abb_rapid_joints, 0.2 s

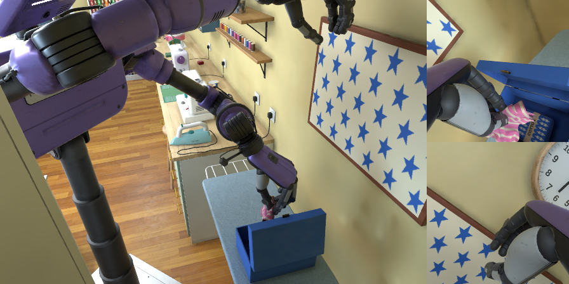R joints 113 -21 -85 53 64 -43 47, 790 507 1716, 37 37 -85, 60 60 53, 31, tips 26 54 218, 37 110 219, 7 110 219, -22 111 213, -48 114 191. L joints 39 37 -48 114 23 -91 58, 739 275 1135, -3 0 -100, -99 -14 3, 0, tips 26 -71 217, 37 -93 221, 6 -89 218, -22 -88 213, -48 -91 191. Torso joints 789. Camera 1003 -496 1944, -47 70 -54, 85 52 -6
T_ROB_R: MoveAbsJ [113.1,-20.7,-85.1,52.7,64.3,-43.5,47.4], vmax, fine, tool0;
T_ROB_R: g_MoveTo 30.7;
T_ROB_R: Set_thumb [26.1,53.5,217.5];
T_ROB_R: Set_index [36.6,110.3,219.3];
T_ROB_R: Set_middle [6.8,110.5,219.5];
T_ROB_R: Set_ring [-21.8,110.8,213.1];
T_ROB_R: Set_little [-48.2,114.5,191.4];
T_ROB_L: MoveAbsJ [38.7,36.7,-47.6,113.9,23.1,-90.7,58.0], vmax, fine, tool0;
T_ROB_L: g_MoveTo 0.0;
T_ROB_L: Set_thumb [25.5,-70.9,217.3];
T_ROB_L: Set_index [37.1,-93.4,220.8];
T_ROB_L: Set_middle [6.3,-89.0,218.2];
T_ROB_L: Set_ring [-21.5,-87.5,213.0];
T_ROB_L: Set_little [-48.4,-91.4,191.1];
Set_torso [788.7];

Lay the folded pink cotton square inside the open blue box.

T_ROB_R: MoveAbsJ [113.1,-20.8,-85.1,52.6,64.3,-43.5,47.4], vmax, fine, tool0;
T_ROB_R: g_MoveTo 31.0;
T_ROB_R: Set_thumb [26.1,53.3,217.5];
T_ROB_R: Set_middle [6.7,111.2,219.1];
T_ROB_R: Set_ring [-21.9,110.4,212.8];
T_ROB_R: Set_little [-48.2,113.9,191.4];
T_ROB_L: MoveAbsJ [38.8,36.0,-47.9,113.5,22.3,-90.9,58.5], vmax, fine, tool0;
T_ROB_L: Set_thumb [30.0,-105.3,203.2];
T_ROB_L: Set_index [34.8,-70.8,211.8];
T_ROB_L: Set_middle [7.2,-81.6,214.6];
